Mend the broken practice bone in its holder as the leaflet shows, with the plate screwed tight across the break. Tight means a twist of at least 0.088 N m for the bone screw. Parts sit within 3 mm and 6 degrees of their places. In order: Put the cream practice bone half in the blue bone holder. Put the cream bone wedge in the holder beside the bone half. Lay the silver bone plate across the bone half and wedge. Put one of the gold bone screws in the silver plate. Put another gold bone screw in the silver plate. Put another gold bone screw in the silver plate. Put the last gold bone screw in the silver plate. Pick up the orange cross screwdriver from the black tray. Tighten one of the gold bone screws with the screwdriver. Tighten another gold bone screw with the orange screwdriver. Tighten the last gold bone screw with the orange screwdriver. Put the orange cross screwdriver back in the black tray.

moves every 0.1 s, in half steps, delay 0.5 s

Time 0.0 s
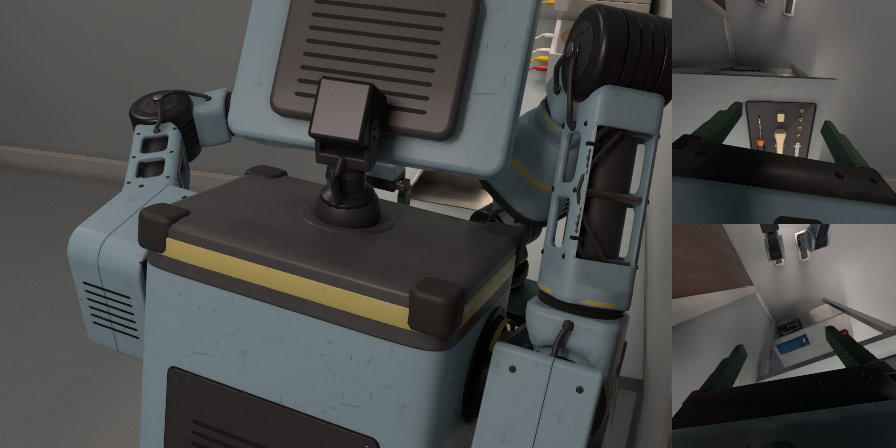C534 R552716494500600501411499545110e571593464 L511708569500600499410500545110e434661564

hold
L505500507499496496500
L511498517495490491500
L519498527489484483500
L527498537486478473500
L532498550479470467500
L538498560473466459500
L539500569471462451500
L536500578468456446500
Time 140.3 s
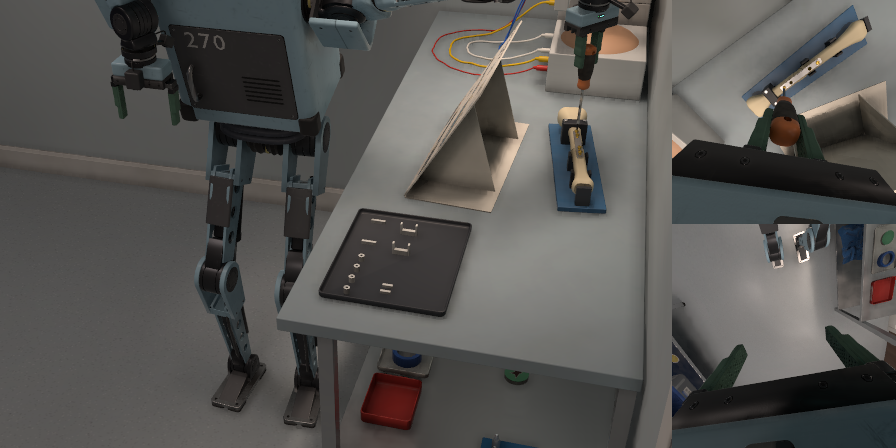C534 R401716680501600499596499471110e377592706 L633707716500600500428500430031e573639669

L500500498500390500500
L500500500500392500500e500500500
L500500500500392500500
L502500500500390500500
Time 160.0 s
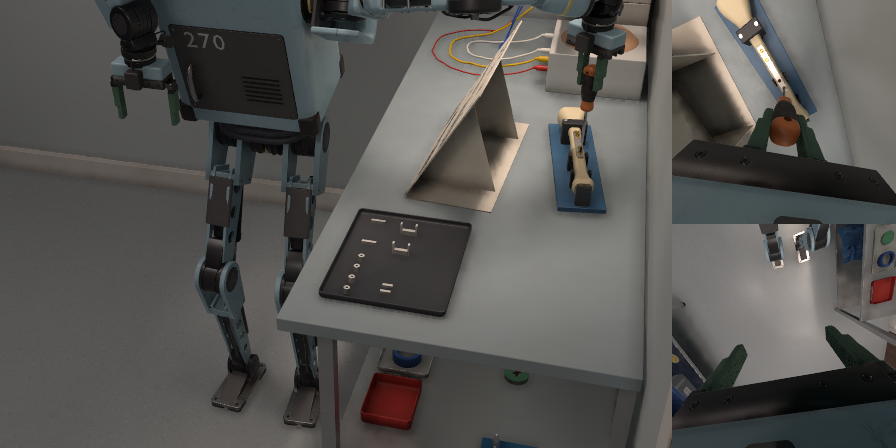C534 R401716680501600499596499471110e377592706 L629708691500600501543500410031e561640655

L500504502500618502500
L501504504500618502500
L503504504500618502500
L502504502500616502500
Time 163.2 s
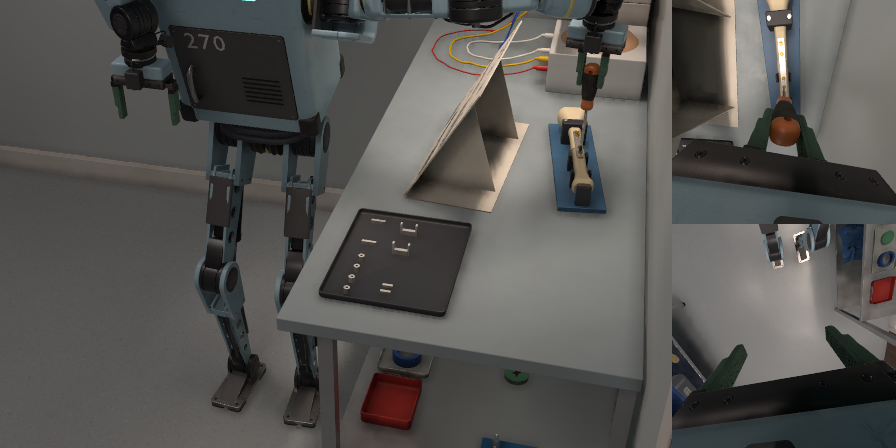C534 R401716680501600499596499471110e377593706 L630707691500600500598500478031e562645654

L500502500500456500500
L500506500500488500500
L500508500
L500506500
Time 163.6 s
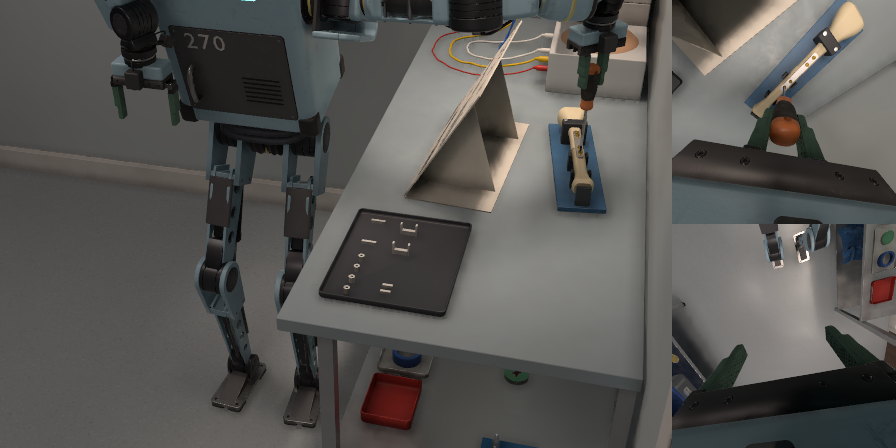C534 R401716680501600499596499471110e377593706 L630707691500600500580500560031e562648653

hold
hold
L500504500498548500500
L500504500498596500500
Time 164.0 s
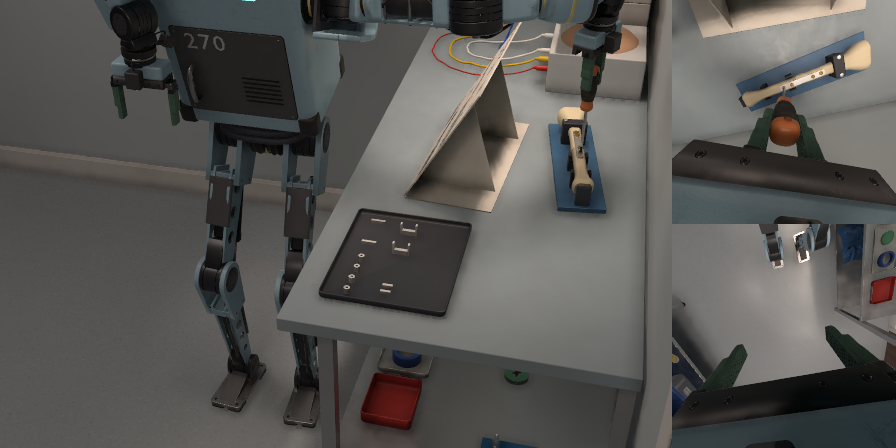C534 R401716681501600499596499471110e377593706 L630708691500600501567500574031e562649653

L500504498500612502500
L498504498500612502500e496482503
L498504498500614500500
L498504500498614502500
L498504500498614502500
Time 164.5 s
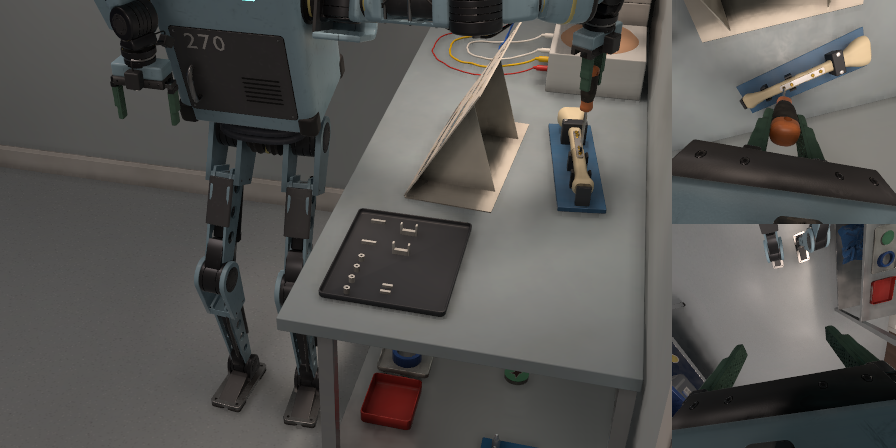C534 R401716680501600499596499471110e377593706 L630708691500600500583500555031e562648653

L498504502498612502500
L498504502500612502500
L498504502500614502500
L498504502500612502500
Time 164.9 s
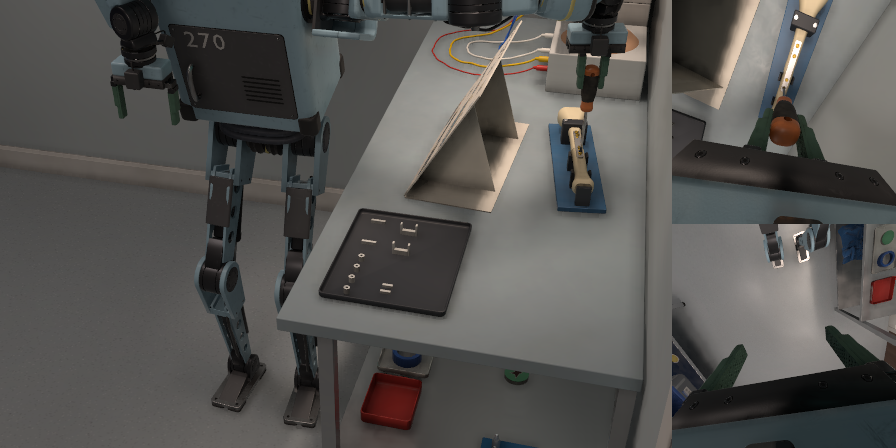C534 R401716681501600499596499471110e377592706 L630708691501600500596500474031e562644654

L498504502500612502500
L499504504500612502500
L499504504500614502500
L501504504500614502500
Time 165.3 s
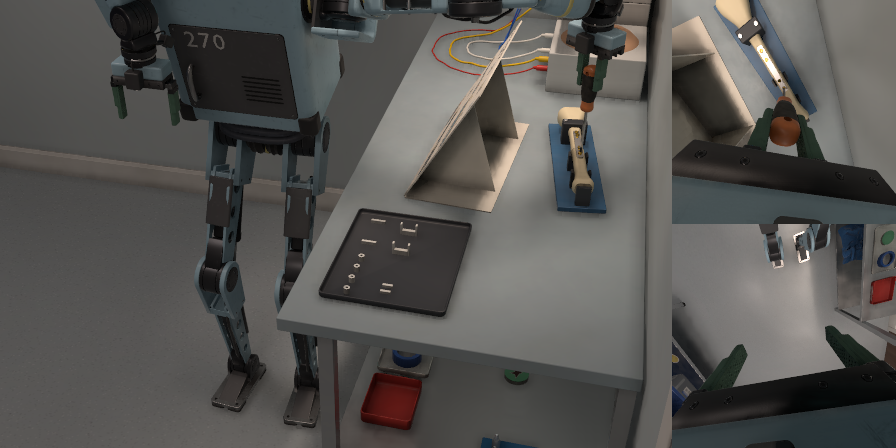C534 R401716681501600499596499471110e377592706 L630708691500600500543500410031e562640655

L500504502500614502500
L502504502502612502500
L502504502502612502500
L503504504500612502500
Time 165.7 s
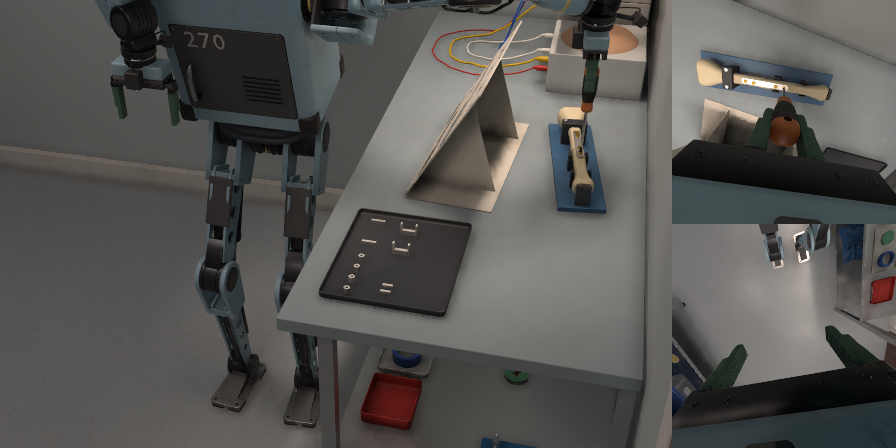C534 R401716680501600499596499471110e377592706 L629708691501600500460500408031e562636657

L503504504500612500500
L503504504500614500500
L502502502500606500500
L502498502502566500500
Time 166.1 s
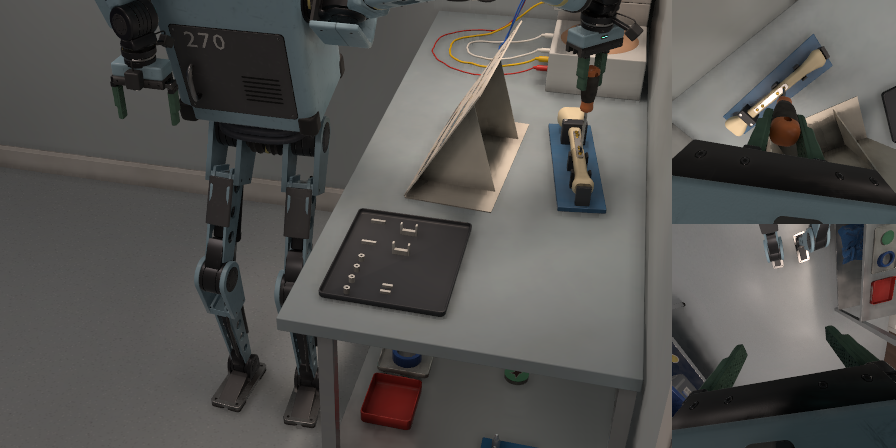C534 R401716680501600499596499471110e377592706 L630708691500600500404500470031e562631660

L500492502502514500500
L500492502502456500500
L498496500502410498500
L498500498500392498500
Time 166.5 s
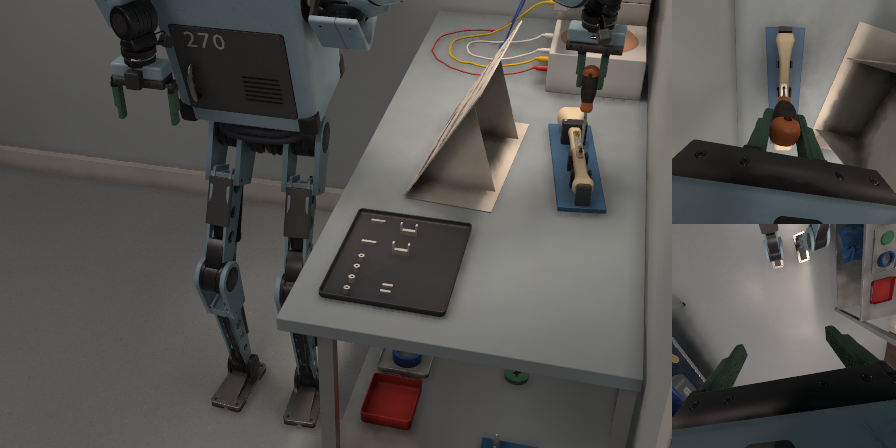C534 R401716680501600499596499471110e377592706 L630708692500600499415500552031e563626665

L498500498498390498500
L498500500498388500500
L498500500500390500500
L500500498500390500500
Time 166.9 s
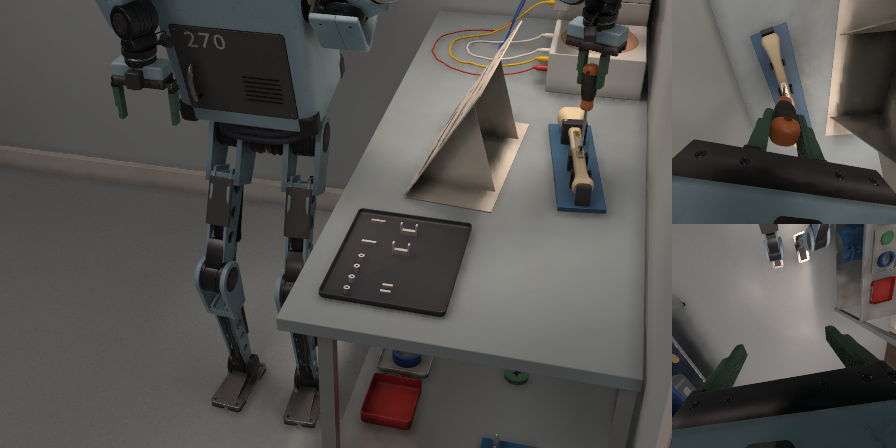C534 R401716681501600499596499471110e377592706 L630707692500600501412500547031e562628663

L498500498500388498500
L498498498500388498500
L500498498500390500500
L500500498500390500500
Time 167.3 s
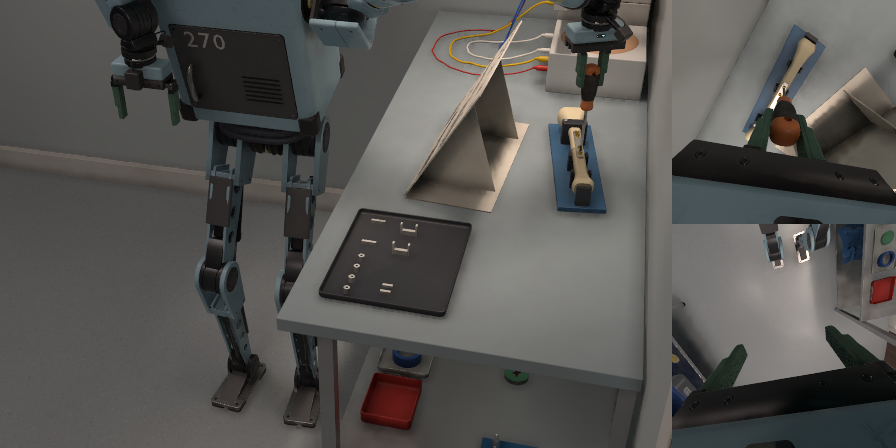C534 R401716680501600499596499471110e377592706 L630707692500600500407500464031e562633659

L500500498500388498500
L500500498500388498500
L502500498500388500500
L502500498500388500500
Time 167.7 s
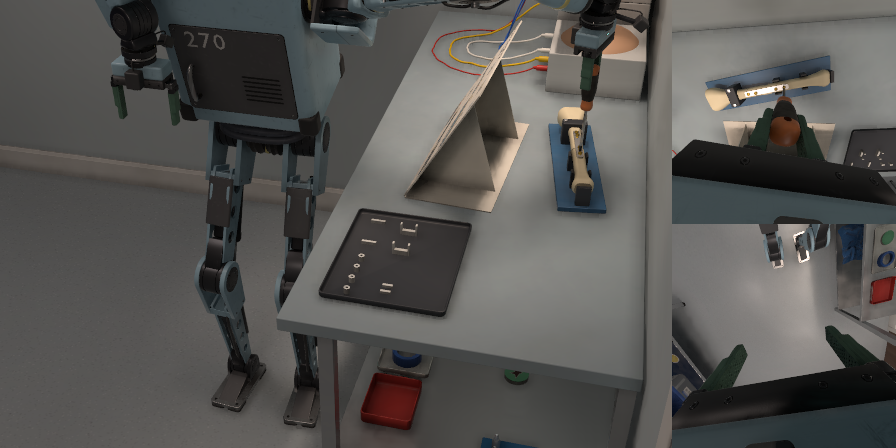C534 R401716680501600499596499471110e377592706 L629707691500600500465500406031e562638656

L502500500500388500500
L502500500500388500500
L502500500500388498500
L502500500500388498500
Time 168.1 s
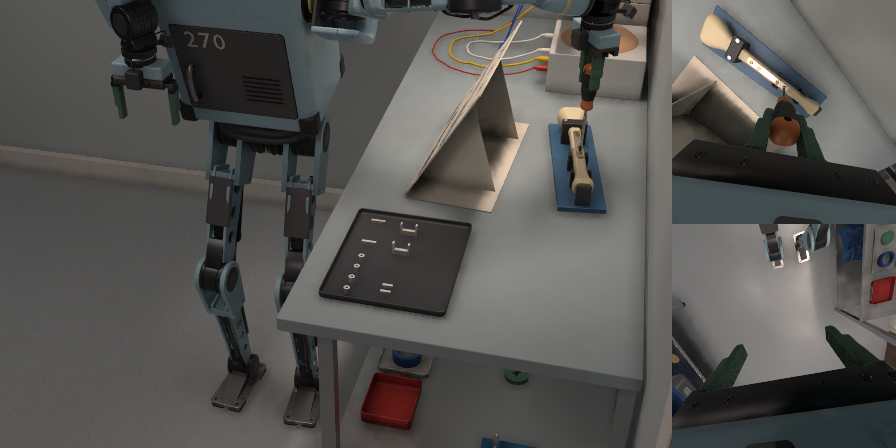C534 R401716680501600499596499471110e377592706 L629707691500600500548500412031e562642655

L500500500500388500500
L500500502500388500500
L502500502500396498500
L502502500500436498500
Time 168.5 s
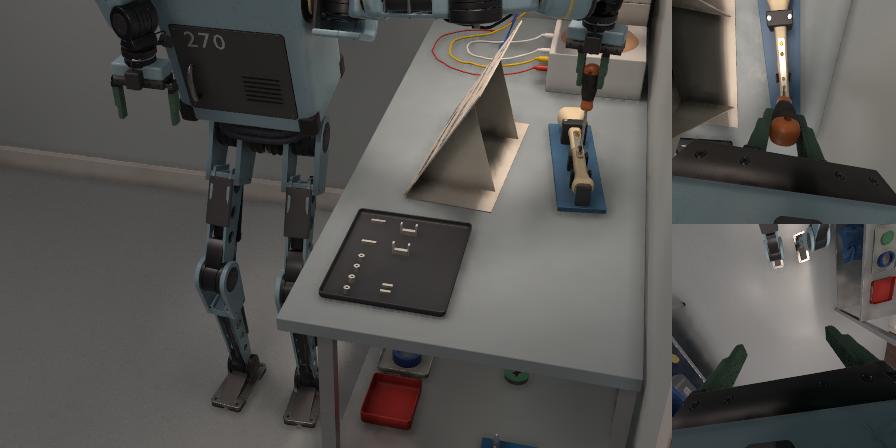C534 R401716680501600499596499471110e377592706 L630707691500600500598500479031e562646654

L500504500
L500506500
L500508500
L500504500498500500500
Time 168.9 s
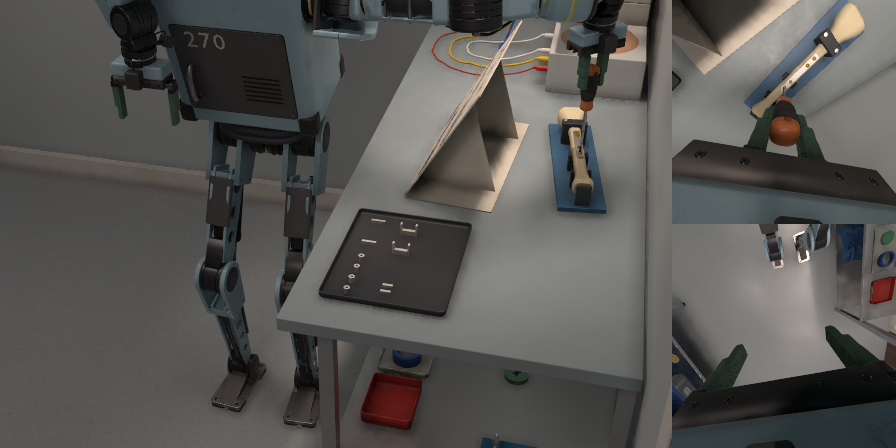C534 R401716680501600499596499471110e377592706 L630708691500600500580500560031e562648653

hold
hold
L500504498500500500500
L500504498500508500500
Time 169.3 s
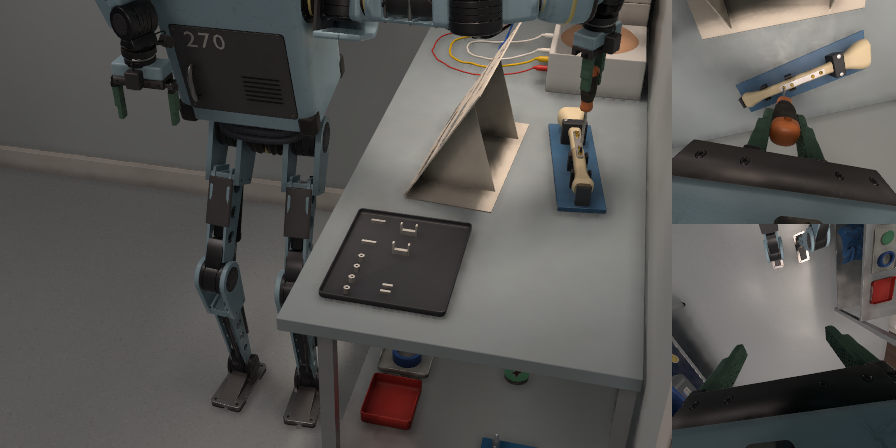C534 R401716680501600499596499471110e377592706 L630708691500600500568499573031e562649653

L500504500500548500500
L500504500498590502500
L500504500500608502500
L498504498500614500500
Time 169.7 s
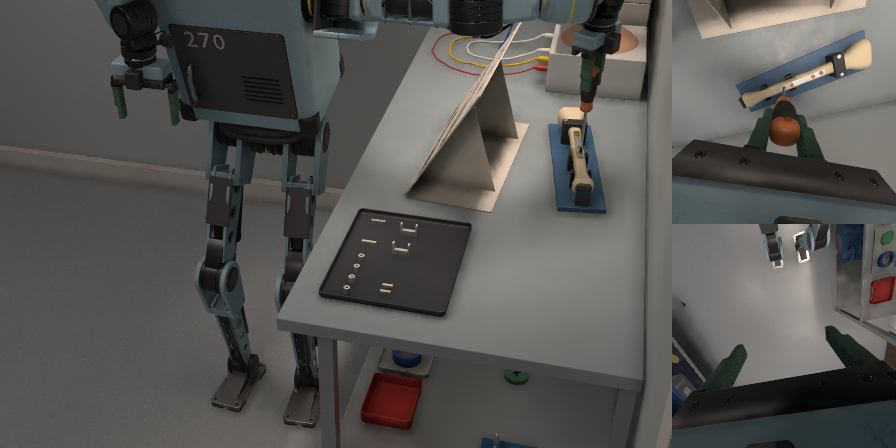C534 R401716681501600499596499471110e377592706 L630708691500600500568500574031e562649653

L498504498500614500500
L498504500500612502500
L498504500500614502500
L498504502500614502500
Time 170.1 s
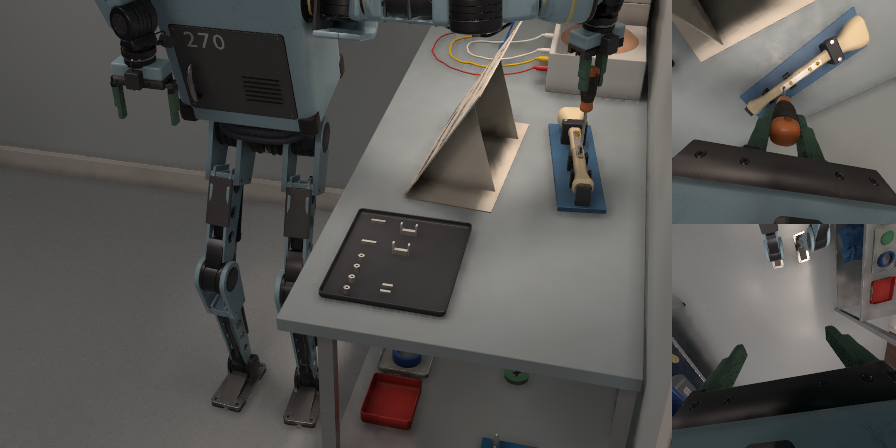C534 R401716680501600499596499471110e377592706 L630708691500600500593500536031e562647654

L498504502500614502500
L498504502500612502500
L498504502500612502500
L499504504500612502500
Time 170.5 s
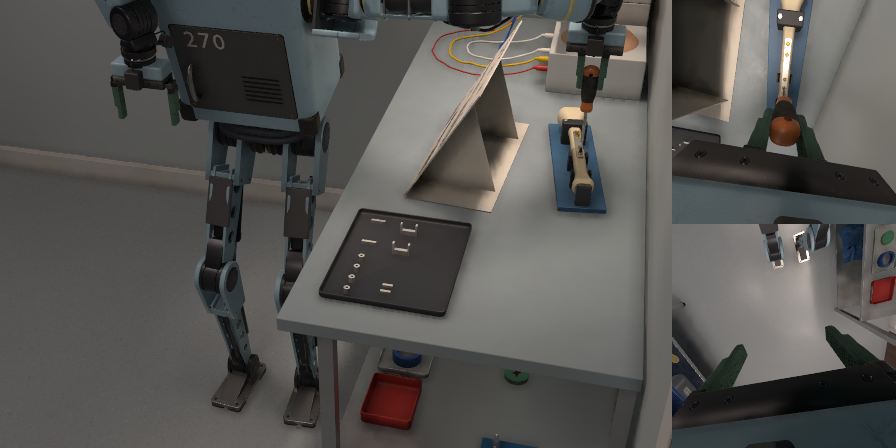C534 R401716680501600499596499471110e377592706 L630708691500600500589500454031e562644654

L499504504500612502500e502478512
L501504504500614502500
L501504504500614502500
L501504504502614502500
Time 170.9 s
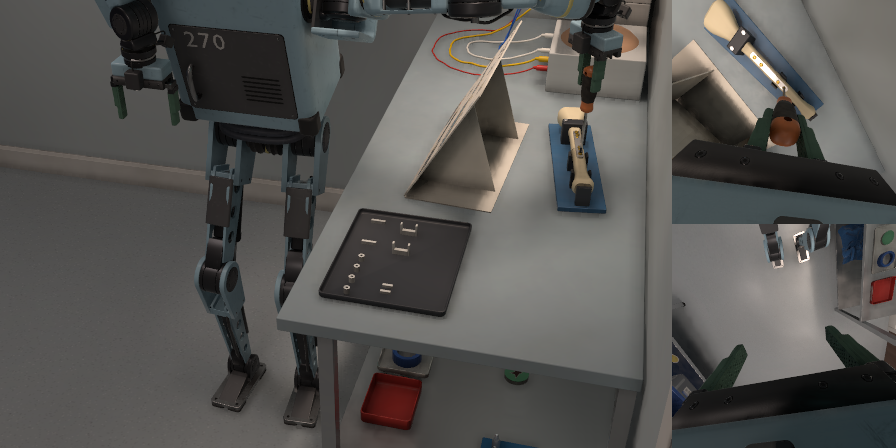C534 R401716680501600499596499471110e377592706 L629709691501600500523500403031e562641655

L500504502502614502500
L502504502502612502500
L503504504502612502500
L503504504500614502500
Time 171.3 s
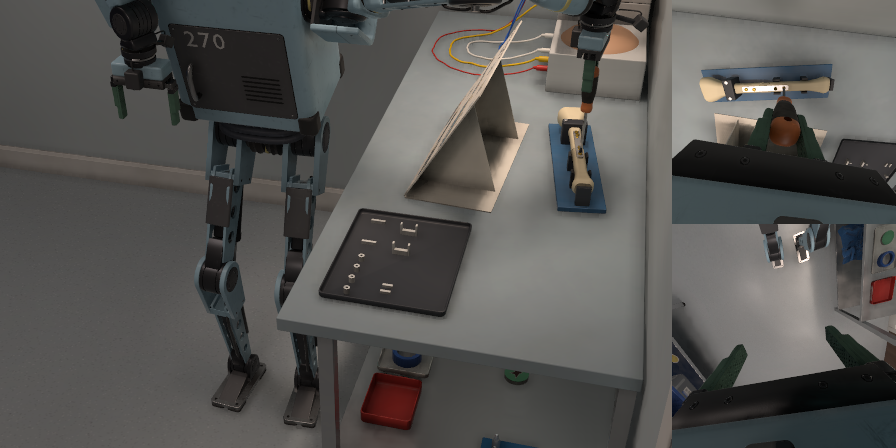C534 R401716680501600499596499471110e377592706 L629709692500600499442500419031e562636658

L503504504500612500500
L502502502502604500500
L502498502502566500500
L500492502500516500500
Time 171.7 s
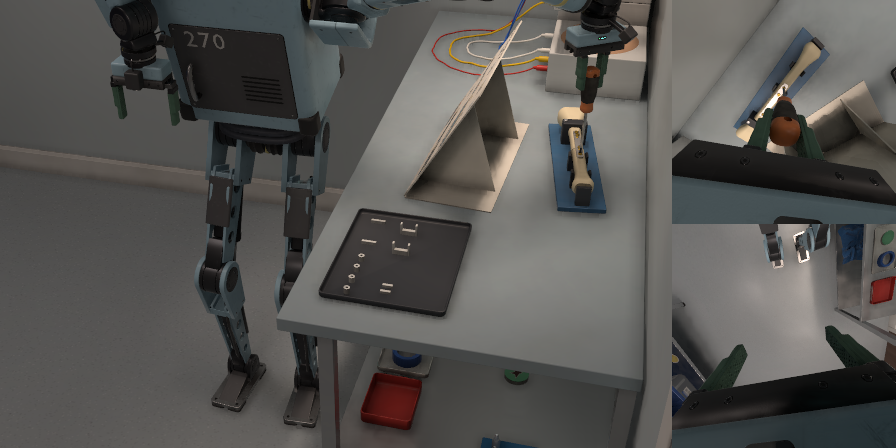C534 R401716680501600499596499471110e377592706 L630709692500600500400500491031e562631661

L500490502500460500500
L498496500502418500500
L498500500502402498500
L498500500500398498500
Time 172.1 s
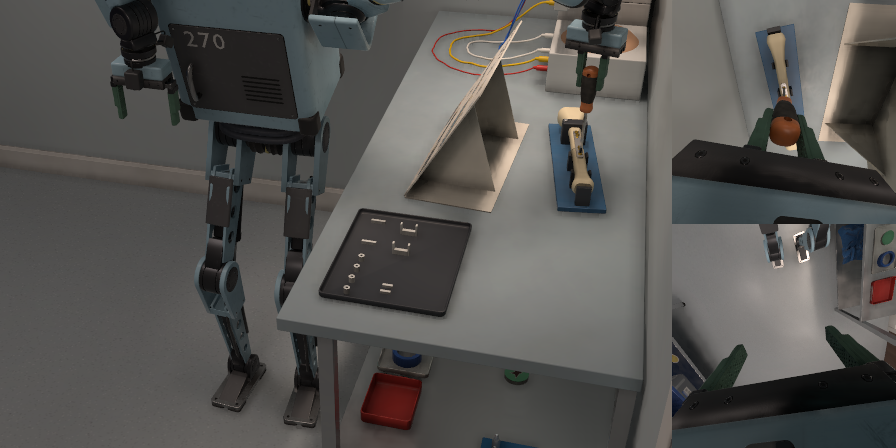C534 R401716681501600499596499471110e377592706 L630709692500600500423500564031e563626664

L498500498498398500500
L498500498500398500500
L498500498500398500500
L498500500500398498500
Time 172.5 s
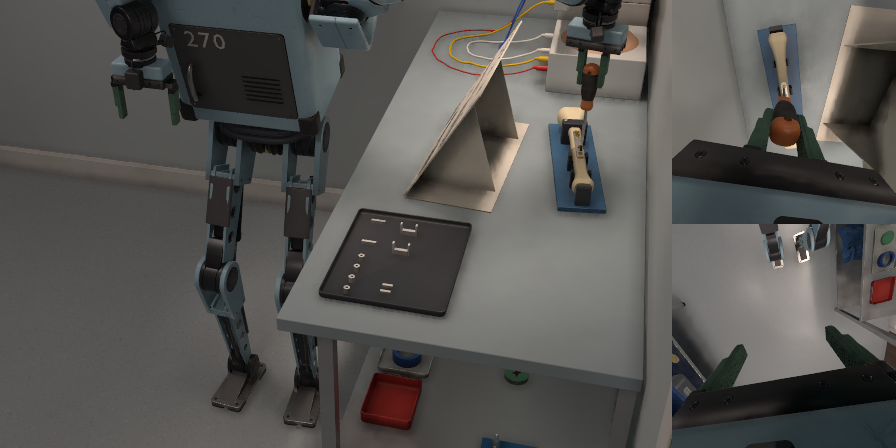C534 R401716681501600499596499471110e377592706 L630708692500600500405500531031e562629662

L498500500500398498500
L500500498500398500500
L500500498500398500500
L500500498500398498500
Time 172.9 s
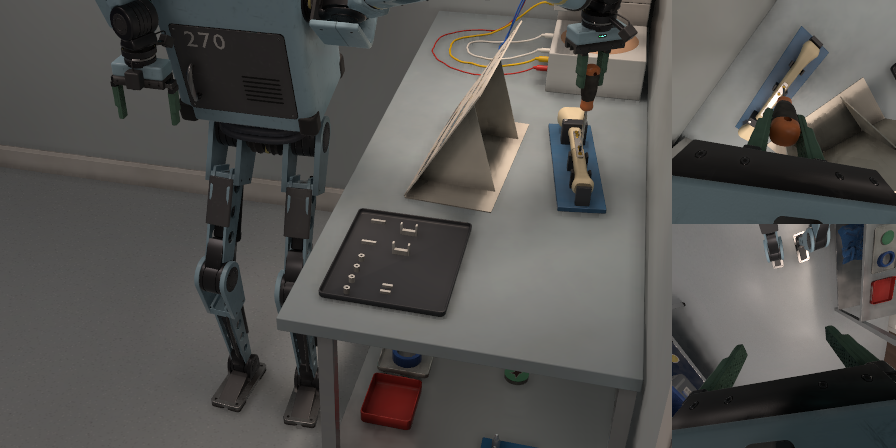C534 R401716681501600499596499471110e377592706 L630708692500600500411500455031e562634658

L500500498500398498500
L501498496500400500500
L502498498500398500500
L500500500500406500500
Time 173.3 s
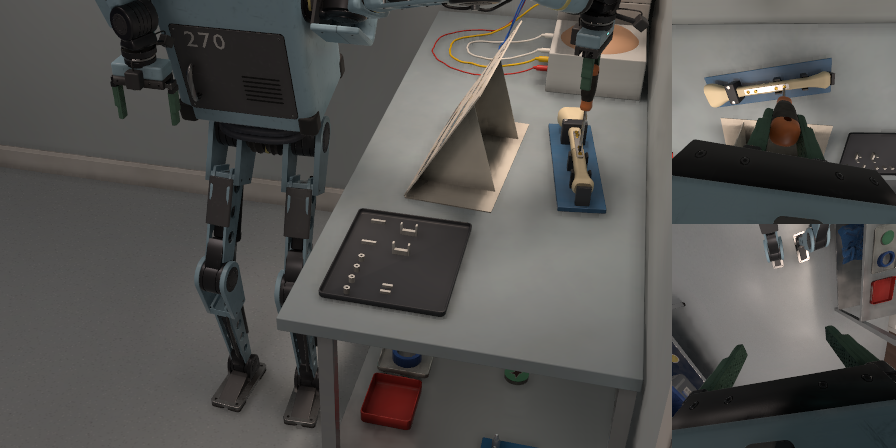C534 R401716680501600499596499471110e377592706 L629708692500600500469500405031e562638656

L500504500500440500500
L500506500
L500506500
L500506500
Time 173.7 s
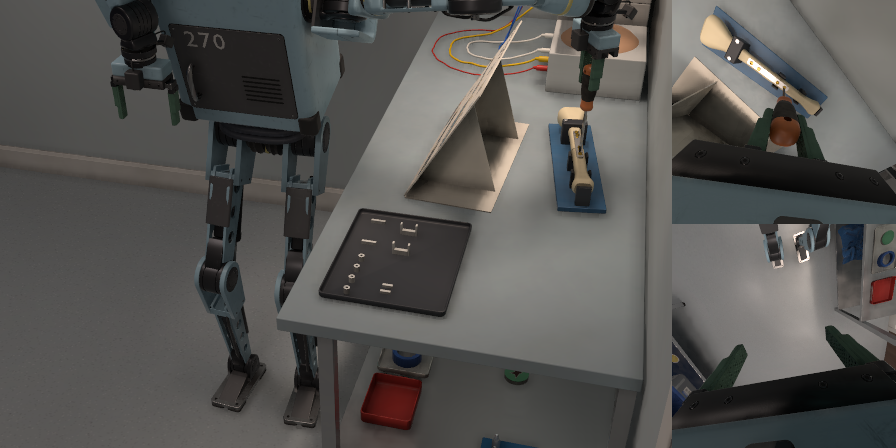C534 R401716680501600499596499471110e377592706 L629708691500600500545500411031e562642655

hold
L498504500
hold
hold
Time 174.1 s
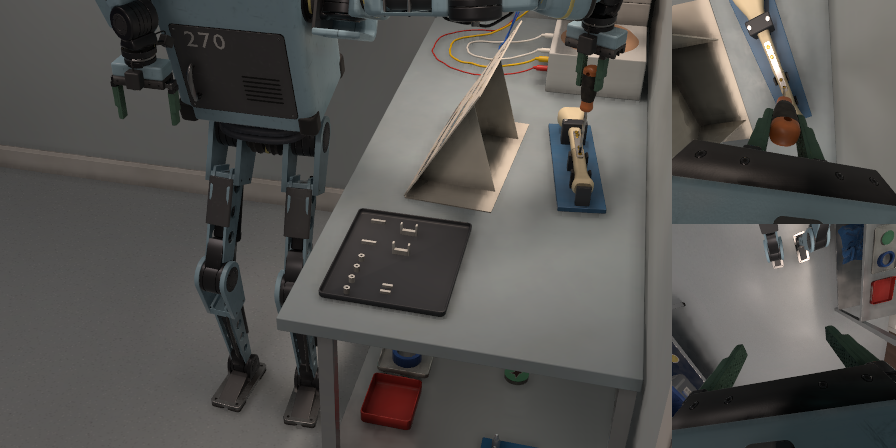C534 R401716680501600499596499471110e377592706 L630708691500600500574500433031e562643654

L500504500500548502500
L500504502500596502500
L500504502500612502500
L500504502500614502500
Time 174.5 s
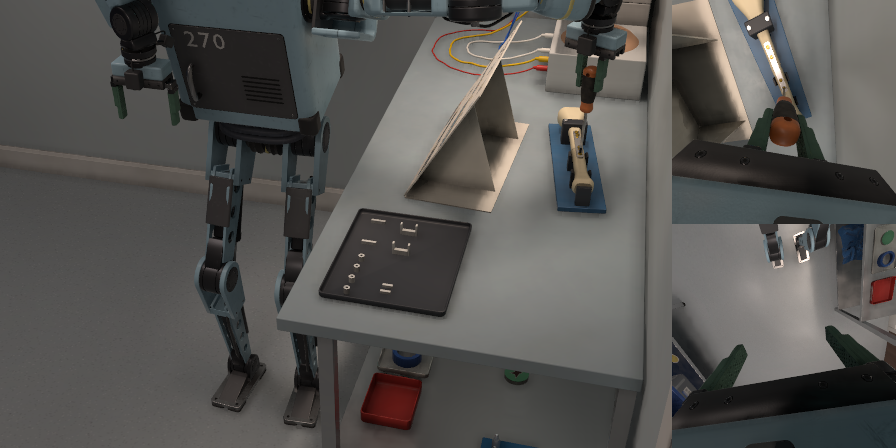C534 R401716680501600499596499471110e377592706 L629709691501600500574500433031e562643654

L501504504500614502500
L501504504500616502500
L501504504500616502500
L501504504500616502500
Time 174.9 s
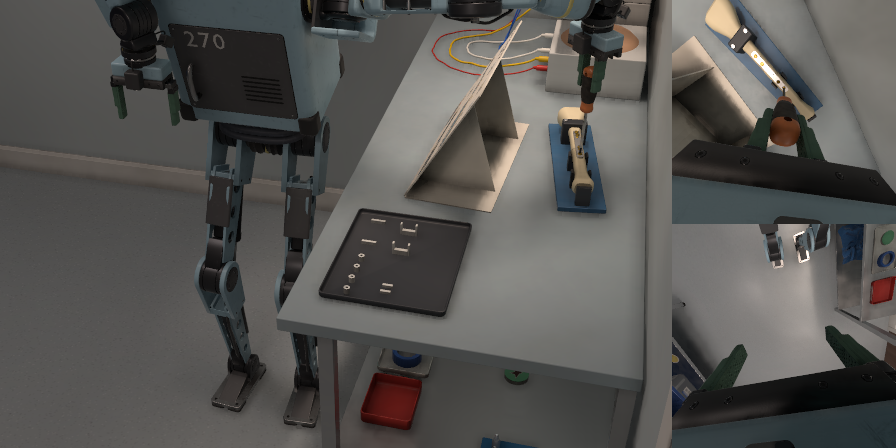C534 R401716680501600499596499471110e377592706 L629709691500600500526500403031e562641655

L503504504500614500500
L502504502502608500500
L502504502502568500500
L502504502502526500500
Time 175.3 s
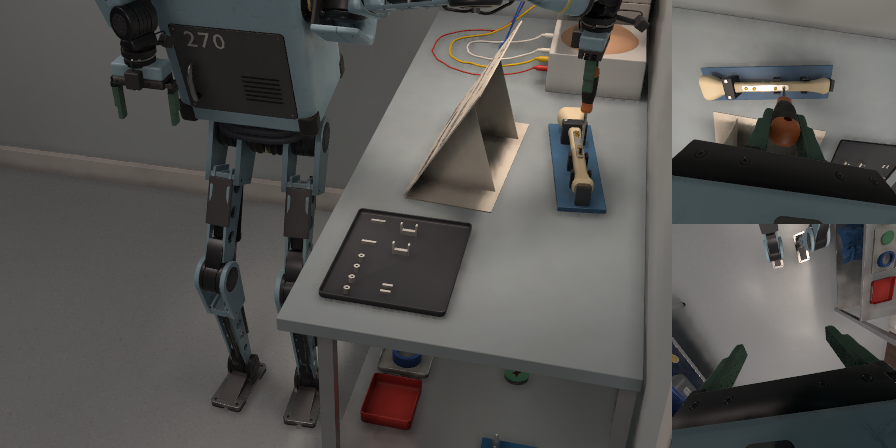C534 R401716680501600499596499471110e377592706 L630709692500600500443500418031e562637657

hold
hold
L502504502500550500500
L502504500500590500500
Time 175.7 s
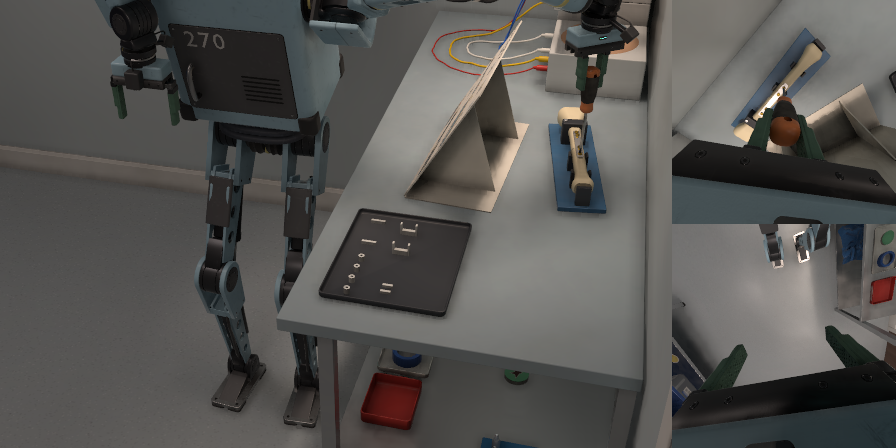C534 R401716680501600499596499471110e377592706 L630709692500600500403500474031e562633659

L502504500502566500500
L502504500502526500500
hold
hold
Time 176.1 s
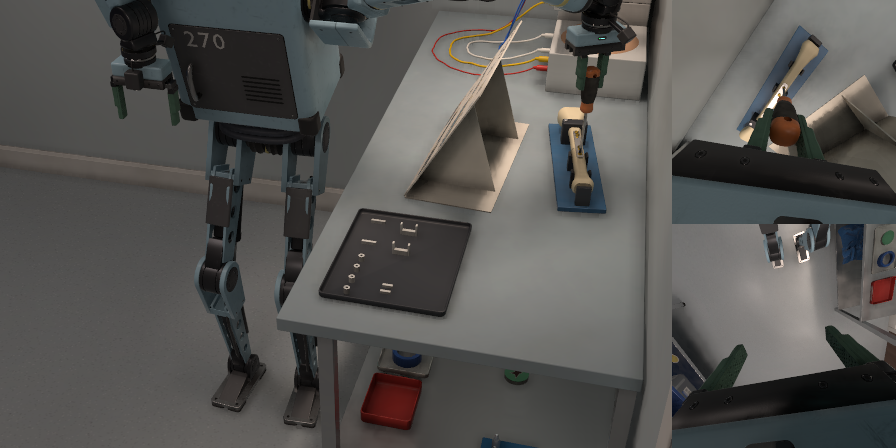C534 R401716680501600499596499471110e377592706 L630709692500600499400499491031e563632660

L500496502
L500486502500498500500
L500478502500476500500
L500476500500448498500
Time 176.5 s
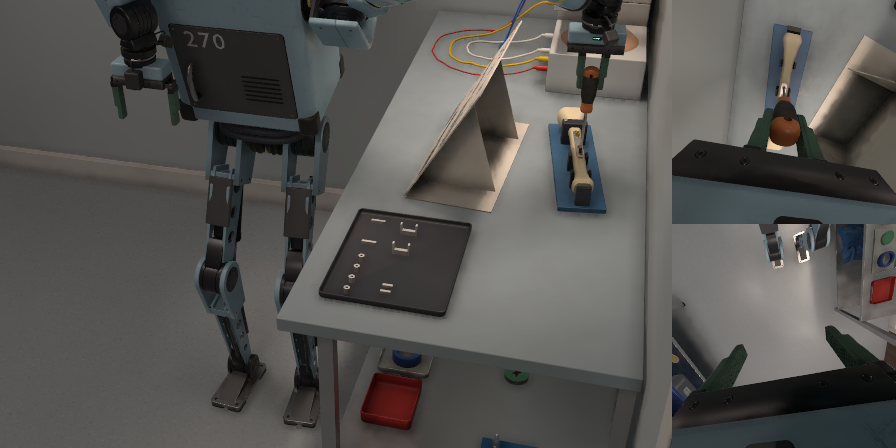C534 R401716680501600499596499471110e377592706 L630709692499600500402499519031e563631661

L500482502500420498500
L501482504500402500500
L502482508500394500500
L502482510500394500500
L501482514500394500500
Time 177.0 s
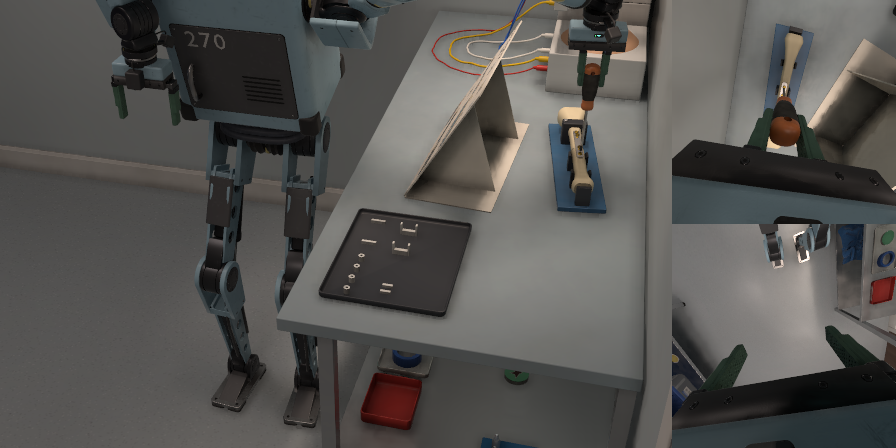C534 R401716680501600499596499471110e377592706 L630706692500600500400500506031e562631660

L501484518500394498500
L504486522500392498500
L505488524500392500500
L505492526500394500500
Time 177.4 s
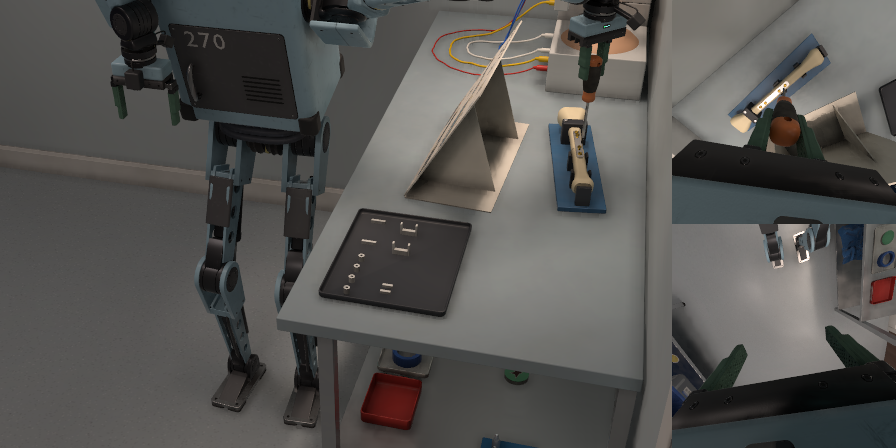C534 R401716680501600499596499471110e377592706 L630702693500600500423500436031e562634659

L505494526500394500500
L505496524500392500500
L502498522500392500500
L502500520500392498500
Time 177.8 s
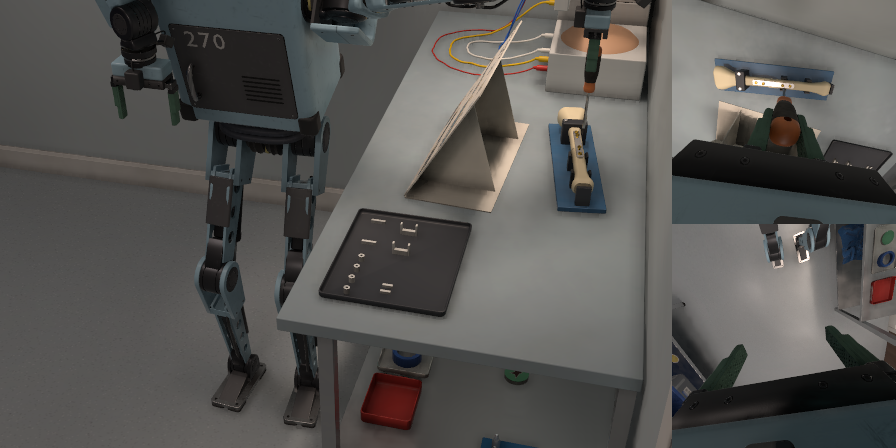C534 R401716680501600499596499471110e377592706 L631699697500600500494500400031e564638659

L503500518500394500500
L503502518500394500500
L503502516500394500500
L501502514500392500500
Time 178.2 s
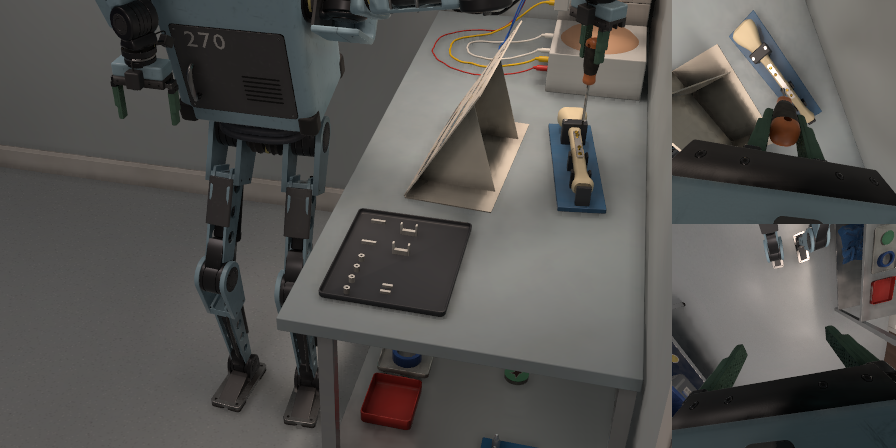C534 R401716680501600499596499471110e377592706 L632697703500600500569500428031e567642661

L502502512500392500500
L502502510500394498500
L502502508500392498500
L502502508500392500500
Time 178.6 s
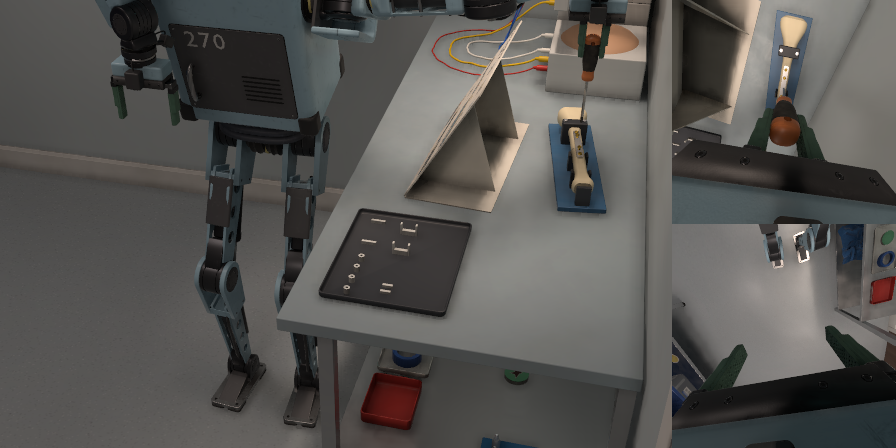C534 R401716680501600499596499471110e377592706 L633698707500600500600500501031e569645662

L501504506500396500500
L501502504500412500500
L498500502500432500500
L498500502500462500500
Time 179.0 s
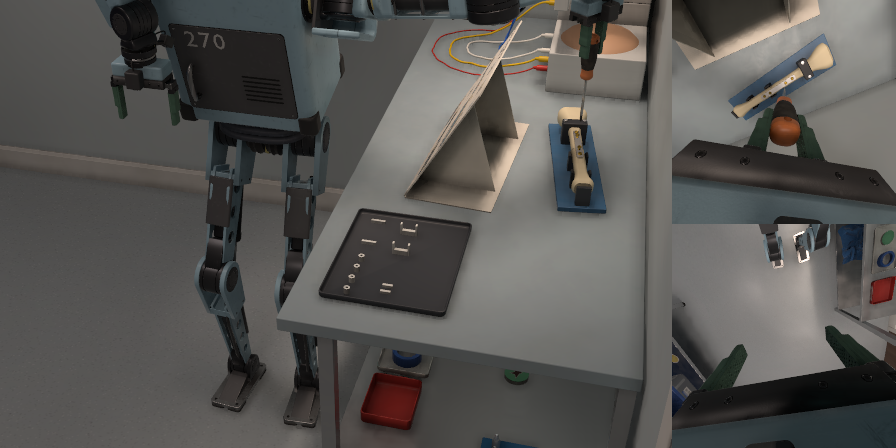C534 R401716680501600499596499471110e377592706 L633698709500600500567500575031e571648663

hold
L500500500500498500500
hold
hold
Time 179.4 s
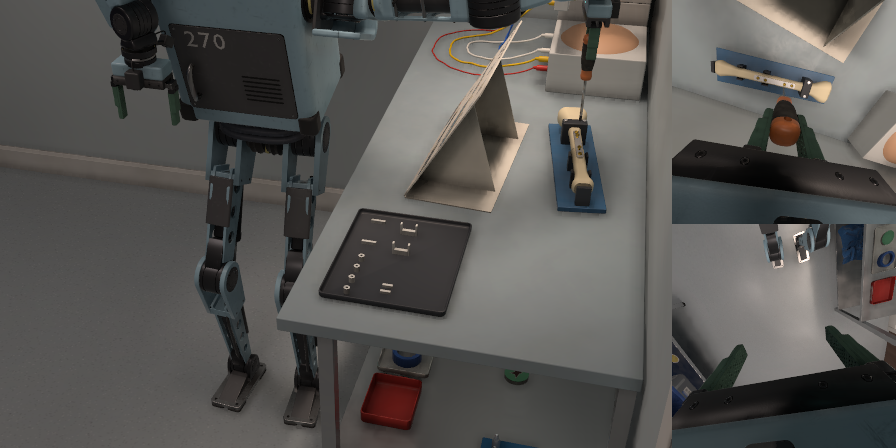C534 R401716680501600499596499471110e377592706 L633699711500600500501500600031e572649664

L500512500500498500500
L500526500
L498532502500496500500
L498530500500496500500
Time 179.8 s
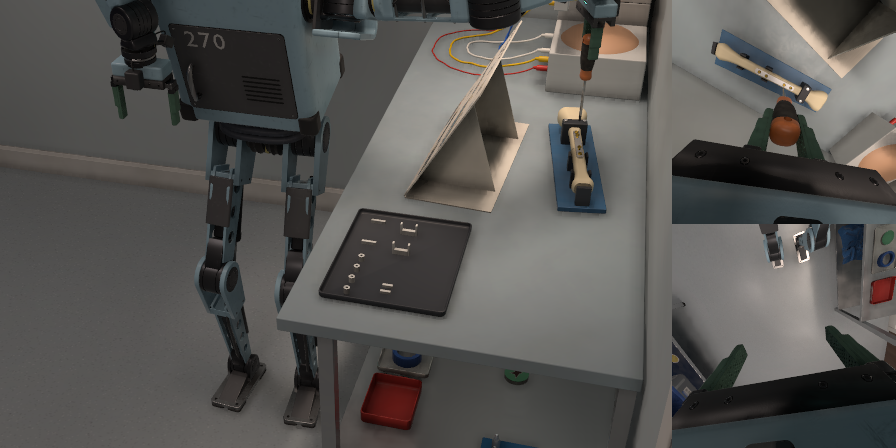C534 R401716680501600499596499471110e377592706 L633699711500600500490500599031e572649664

L500524500
L500518500
L500512500
L500506500
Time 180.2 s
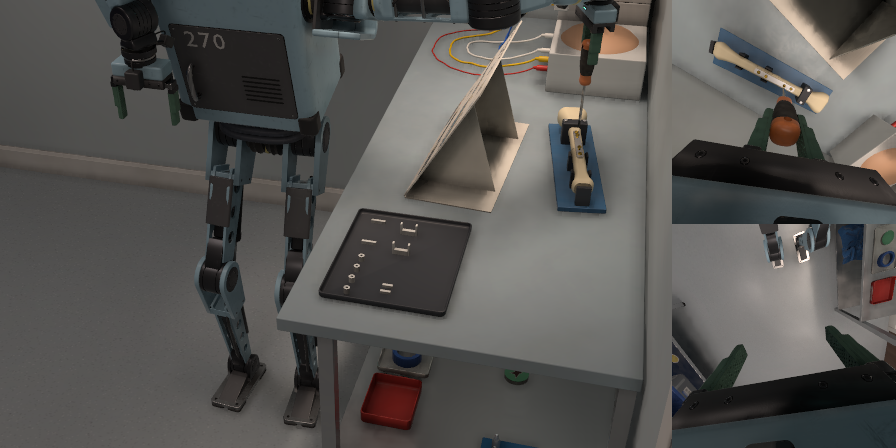C534 R401716680501600499596499471110e377592706 L633704711500600500488500599031e572650663

L500506500
hold
hold
L500506498500546500500
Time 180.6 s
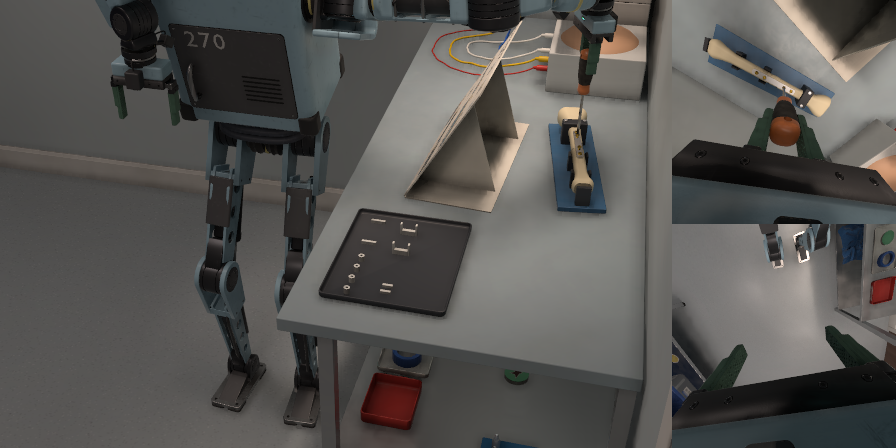C534 R401716680501600499596499471110e377592706 L633708711500600500487500599031e572650663

L500504498500592500500
L502504498500608502500
L502504498500610502500
L500504498498610502500
L498504498498610500500
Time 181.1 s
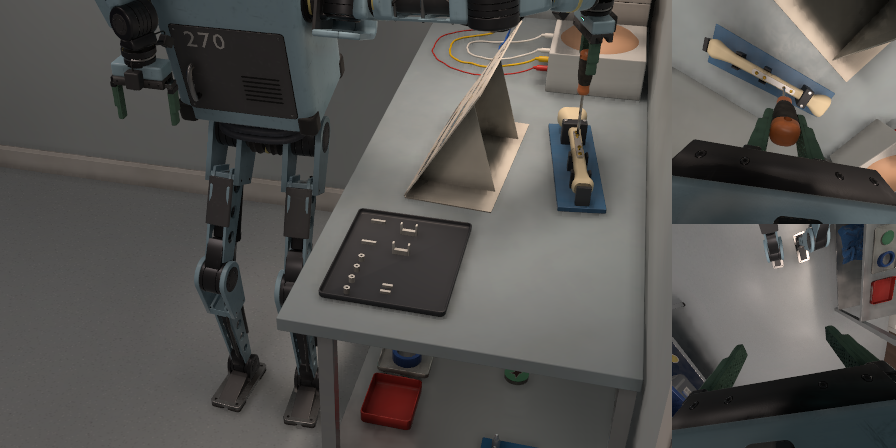C534 R401716681501600499596499471110e377592706 L633708711500600500501500600031e571650663

L498504498500610500500
L499504496500612502500
L500504498500610502500
L498504498498610502500
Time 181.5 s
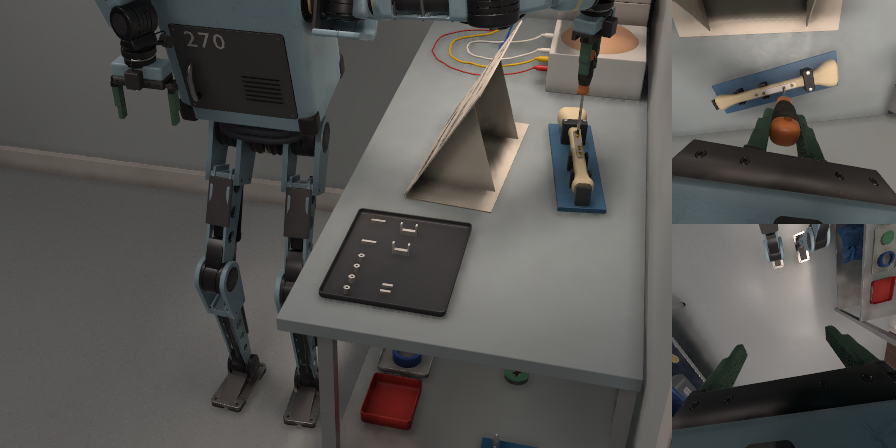C534 R401716680501600499596499471110e377592706 L633708711500600500574500567031e571649663

L498504500498610502500
L498504500498610502500
L498504500498610502500
L498504500500608502500
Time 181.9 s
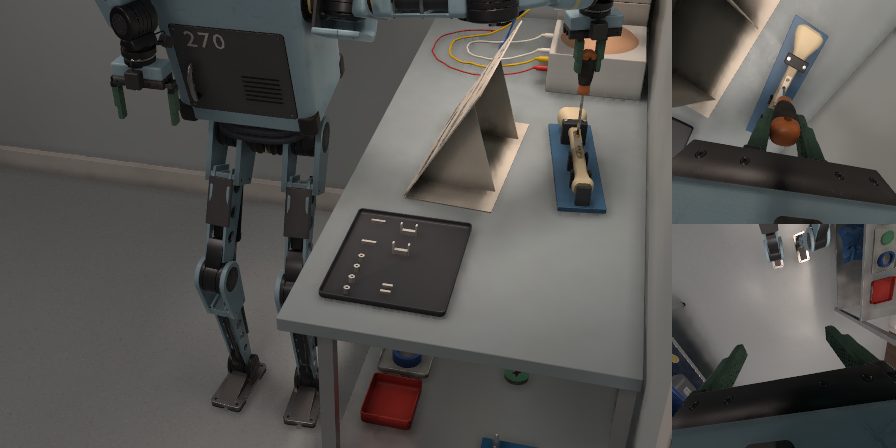C534 R401716680501600499596499471110e377592706 L632708710500600501599500490031e571647663

L498504500500610502500
L498504500500612502500
L498504502498610502500
L498504502498608502500
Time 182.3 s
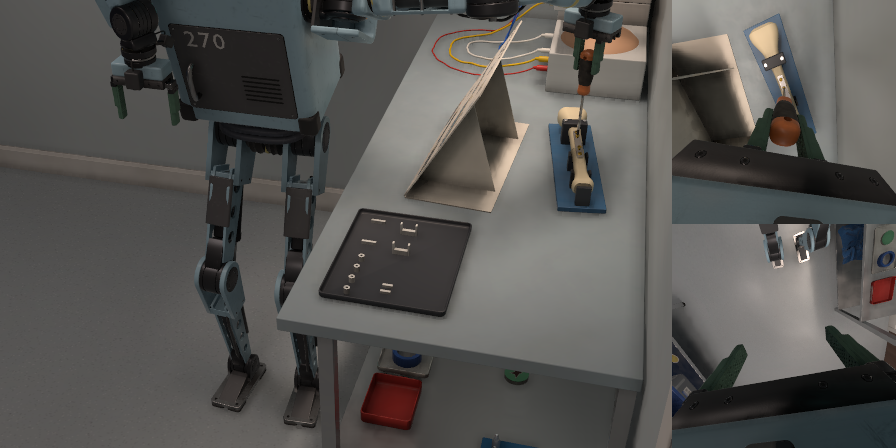C534 R401716680501600499596499471110e377592706 L632708710500600500559500419031e571644664

L500504502500610502500
L500504502500610502500
L500504502500610502500
L500504502500610502500
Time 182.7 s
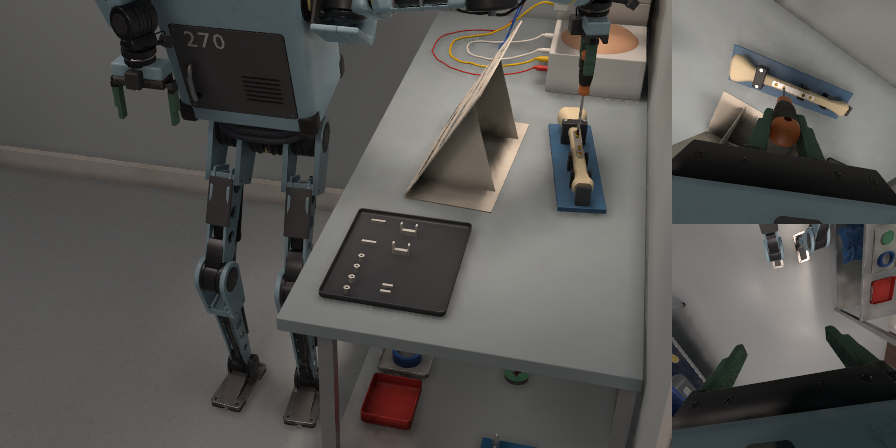C534 R401716680501600499596499471110e377592706 L632708711501600500480500402031e570642665

L500504502500612502500
L502504502500612502500
L502504502500610502500
L502502502500602502500
